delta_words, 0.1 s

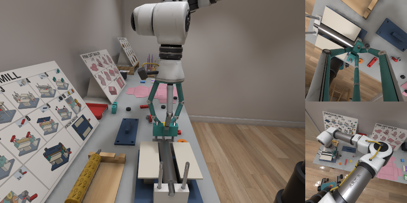R 50 252 409, 1 100 -3, -3 3 100, 19, tips 0 -20 199, 10 9 198, -11 9 198. Base. Camera 364, 2 38 92, 100 -5 0

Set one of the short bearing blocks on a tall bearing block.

R down 22 tipaway 0 close 15t500509498i496495498m504495498 B500500500
